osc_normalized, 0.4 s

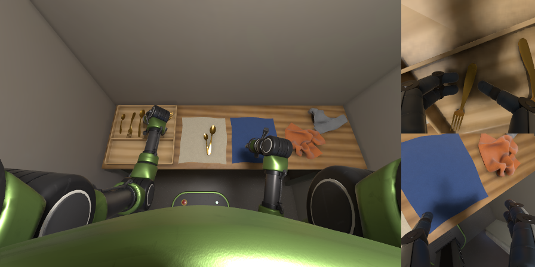R 350 -290 140, 16 -42 -89, -40 -85 33, 126, tips 0 -75 146, 12 74 147, -12 74 147. L 511 249 20, 0 0 -100, 43 90 0, 29, tips 0 24 129, 12 -23 130, -12 -23 130. Base. Head 0 66. Camera 92 0 916, 41 0 -91, 0 -100 0

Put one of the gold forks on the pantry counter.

[0.000, 0.000, 0.000, 0.000, 0.000, 0.000, -1.00, 0.000, 0.000, 0.000, 0.000, 0.000, 0.000, 0.000, 0.000, 0.000, 0.002, 0.000, -0.044, -0.001, -0.008, -0.018, 0.52, 0.000, 0.000, 0.000, 0.000, 0.000, 0.000, 0.000, 0.000, 0.000, 0.000, 0.000, 0.000, 0.000, 0.000]
